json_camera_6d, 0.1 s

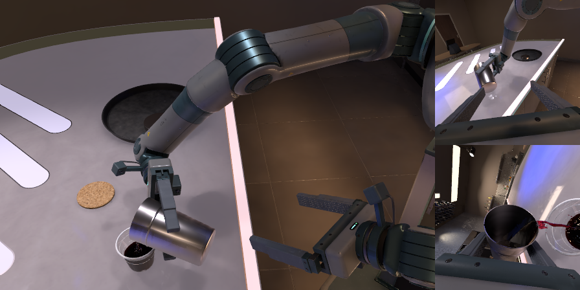R -92 187 811, 25 68 -69, -14 73 67, 85. L 117 137 746, -64 -5 76, 69 -46 55, 128. Camera 790, -3 -78 -62
{"right": {"position": [-0.092, 0.187, 0.811], "rotation": [-0.956, 0.071, -0.283, -0.144, 0.729, 0.669], "gripper": 0.085}, "left": {"position": [0.117, 0.137, 0.746], "rotation": [-0.329, -0.884, -0.332, 0.692, -0.465, 0.552], "gripper": 0.128}}

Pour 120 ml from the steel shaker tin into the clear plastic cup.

{"right": {"position": [-0.092, 0.187, 0.810], "rotation": [-0.957, 0.072, -0.283, -0.143, 0.730, 0.668], "gripper": 0.075}, "left": {"position": [0.117, 0.137, 0.746], "rotation": [-0.329, -0.884, -0.332, 0.692, -0.465, 0.552], "gripper": 0.128}}
